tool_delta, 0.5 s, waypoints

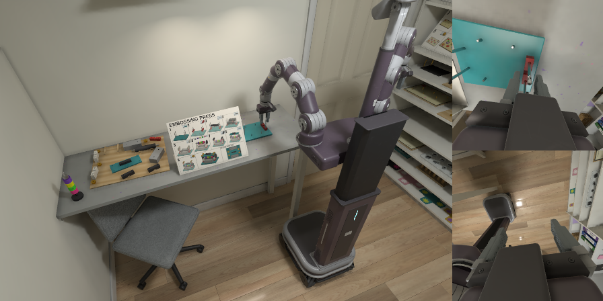R 938 820 1472, 0 100 0, 94 0 33, 94. L 196 1021 1489, 0 100 0, 94 0 33, 32. Base. Camera 1094, -3 65 76, 100 5 0

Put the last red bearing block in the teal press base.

R500500498 L500500426500500500500 B500500500
